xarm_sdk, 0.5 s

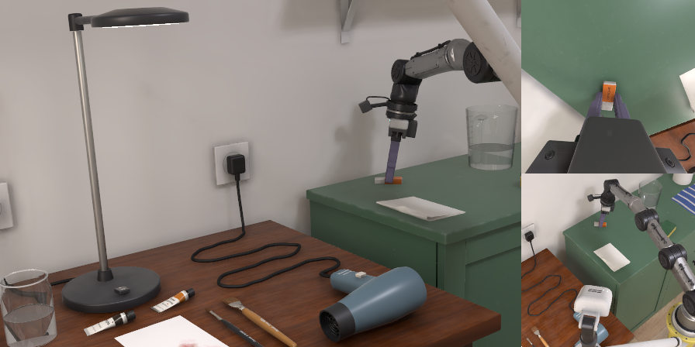R 663 -127 17, 12 13 -98, -73 69 0, 21. Camera -466 920 399, 83 -51 -23, -54 -84 -5
arm.set_servo_cartesian([662.9, -126.7, 17.3, -180.0, 10.0, -133.5])
arm.set_gripper_position(221)

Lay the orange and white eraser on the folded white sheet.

arm.set_servo_cartesian([629.3, -119.3, 58.5, -179.9, 10.0, -113.4])
arm.set_gripper_position(0)
